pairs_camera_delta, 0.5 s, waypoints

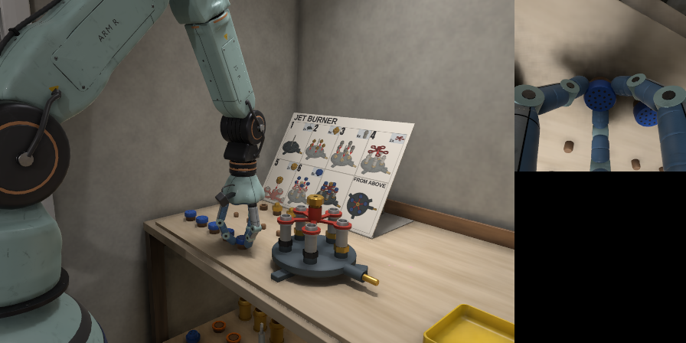R -33 150 880, -1 98 22, -56 -19 80, 26, tips 0 -21 146, 18 11 146, -19 11 146. Camera 379, 0 -97 -23

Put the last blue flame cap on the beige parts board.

position x=+0 y=-3 z=-1 grip=+13 thumb thumb_x=+0 thumb_y=-7 thumb_z=+0 index index_x=+6 index_y=+3 index_z=+0 middle middle_x=-7 middle_y=+3 middle_z=+0
